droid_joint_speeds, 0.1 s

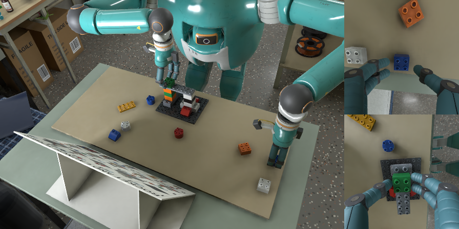R joints 113 50 -64 119 100 -97 -78, 389 -48 120, -1 -1 -100, -99 11 1, 33, tips 0 -25 145, 12 25 146, -12 25 146. L joints 112 86 -90 97 101 -77 34, 525 355 52, 0 0 -100, -100 0 0, 43, tips 0 31 145, 12 -30 147, -12 -29 147. Torso joints 381. Base. Camera 1056 305 784, -59 -31 -75, -38 92 -8

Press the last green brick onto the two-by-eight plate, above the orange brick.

[0.09, 0.00, 0.07, -0.05, 0.12, -0.08, 0.00, 0.68, 0.000, 0.000, 0.000, 0.000, 0.017, 0.000, 0.000, 0.000, 0.000, 0.00, 0.00, 0.00, 0.00, 0.00, 0.00, 0.00, 0.66, 0.000, 0.000, 0.000, 0.000, 0.000, 0.000, 0.000, 0.000, 0.000, 0.000, 0.000, 0.000, 0.00]
